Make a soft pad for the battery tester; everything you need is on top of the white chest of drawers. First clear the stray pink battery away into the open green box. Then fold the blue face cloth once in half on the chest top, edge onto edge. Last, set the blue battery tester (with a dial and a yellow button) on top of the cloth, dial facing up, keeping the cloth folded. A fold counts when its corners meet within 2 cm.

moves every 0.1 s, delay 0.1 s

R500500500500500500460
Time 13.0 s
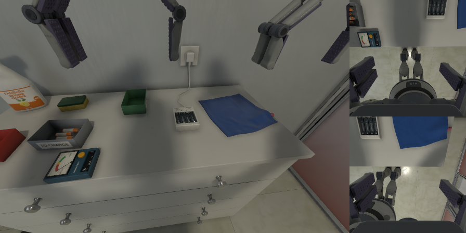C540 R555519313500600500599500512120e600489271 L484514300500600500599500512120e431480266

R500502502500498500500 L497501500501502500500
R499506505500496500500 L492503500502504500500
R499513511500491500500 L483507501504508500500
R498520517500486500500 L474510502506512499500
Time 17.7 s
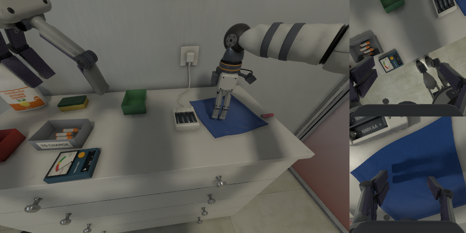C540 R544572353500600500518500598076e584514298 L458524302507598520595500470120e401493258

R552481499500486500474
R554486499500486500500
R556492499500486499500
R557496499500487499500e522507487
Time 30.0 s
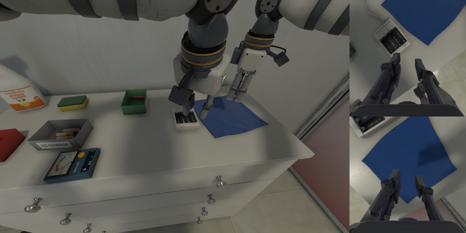C540 R555555349499600509537492593030e595507290 L517550320509594533584510447030e447495282

R548513490494507499500 L542522512
R539517491496504499500 L535521510503502499500
R528516494 L524517507
R517512496 L515511505
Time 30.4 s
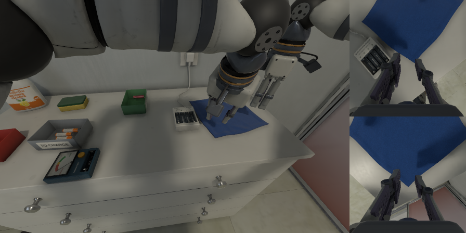C540 R574560345499600501545499589030e604511284 L534559325510593535581513443030e464502284

R508506498 L507505502
L502502501
hold
hold
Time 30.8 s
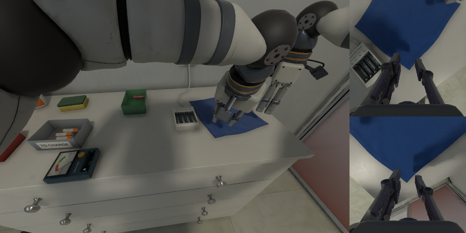C540 R579563344500600500545500589030e607513282 L538562326511592537581513443030e468505284

hold
R500505500 L500505501
R500511499 L501511501
R500520498500499500500 L503520502500499500500
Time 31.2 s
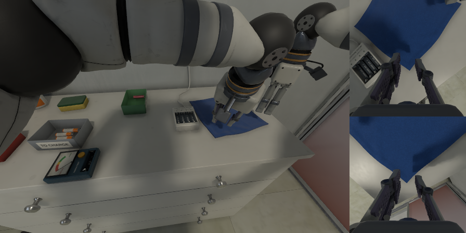C540 R579564344500600500545500589030e607513283 L538563326511592537581513443030e468505284

R499526498500498500500 L504526503
R499527498 L503526503500499500500
R499521499e504511500 L502521503500499500500
R500514499 L501513502e501510503
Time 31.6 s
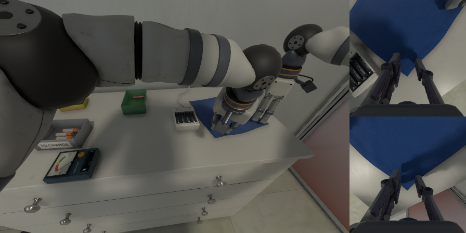C540 R578574343500600500544500590030e608516282 L540572327510592537582513444030e470510285

R500508500500500501492 L501508502500499500492e499510504
L501504501
R499502500500500500490 L501502501500500500490
hold
